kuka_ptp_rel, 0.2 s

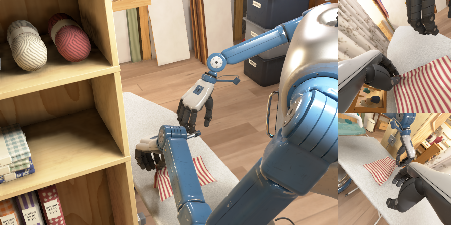R joints 11 75 -38 108 97 -44 -53, 535 -420 1002, -1 0 -100, 44 90 0, 60, tips 21 26 176, 30 107 178, 5 107 178, -18 107 173, -39 110 155. L joints 25 5 -57 92 6 -63 26, 635 -198 944, 7 -5 -100, -82 57 -9, 0, tips 23 -61 174, 29 -81 178, 5 -78 177, -17 -75 172, -39 -79 155. Torso joints 642. Camera 84 985 2028, 32 -78 -54, -93 -36 -5

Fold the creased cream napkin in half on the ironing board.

R: GRIP(59.7)
